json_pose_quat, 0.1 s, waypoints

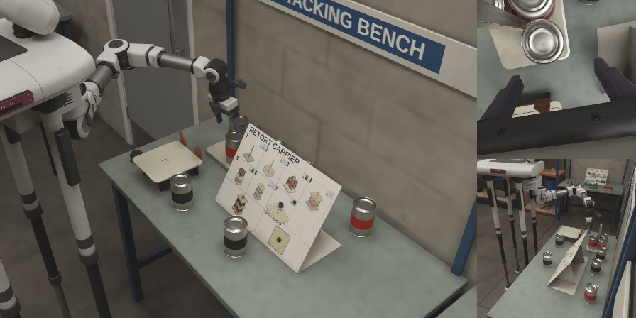R 731 -197 997, 16 -9 -98, -16 -98 7, 95. Base. Camera -450 -1278 2040, 60 53 -60, 66 -75 0
{"arm": {"position": [0.731, -0.197, 0.997], "rotation": [0.040, 0.993, -0.077, 0.085], "gripper": 0.095}, "base": [0.000, 0.000, 0.000]}

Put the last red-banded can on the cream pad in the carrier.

{"arm": {"position": [0.700, -0.215, 1.038], "rotation": [0.083, 0.993, -0.071, 0.043]}, "base": [0.000, -0.001, 0.001]}
